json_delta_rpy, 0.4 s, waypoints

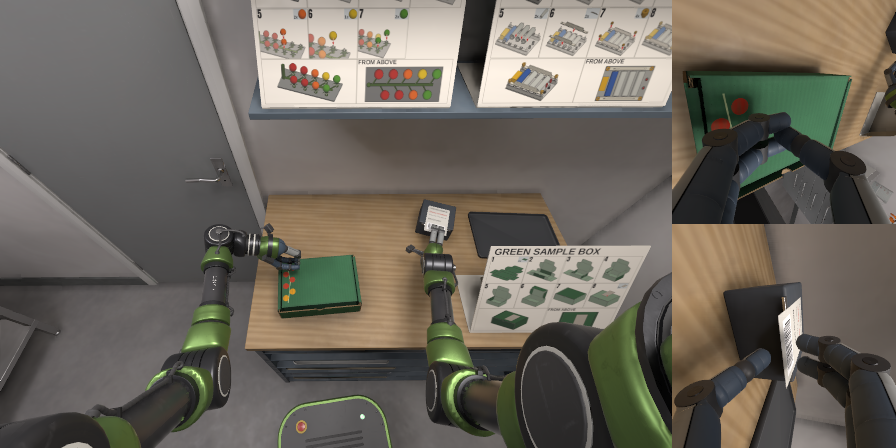R 617 -423 958, 87 -43 -26, 23 -12 97, 23, tips 0 -21 145, 12 20 146, -12 19 146. L 544 49 1010, -3 -57 -82, -4 -82 57, 0, tips 0 0 142, 12 -3 145, -12 -3 145. Base. Head -8 55. Camera 105 -10 1829, 57 -8 -82, -14 -99 0

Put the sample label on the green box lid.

{"right": {"position": {"x": 8.4, "y": -4.4, "z": -0.9}, "rotation": {"roll": 0.1, "pitch": 0.1, "yaw": 0.0}, "grip": 0.02, "thumb": {"thumb_x": 0.0, "thumb_y": 13.5, "thumb_z": -3.6}, "index": {"index_x": 0.0, "index_y": -11.2, "index_z": -3.0}, "middle": {"middle_x": 0.0, "middle_y": -11.7, "middle_z": -3.0}}, "left": {"position": {"x": -0.3, "y": -0.1, "z": 0.2}, "thumb": {"thumb_x": 0.0, "thumb_y": -17.7, "thumb_z": -11.4}, "index": {"index_x": 0.0, "index_y": 14.7, "index_z": -8.1}, "middle": {"middle_x": 0.0, "middle_y": 15.3, "middle_z": -8.3}}, "base": {"forward": 0.1, "left": 0.1, "turn_left": 0.0}}
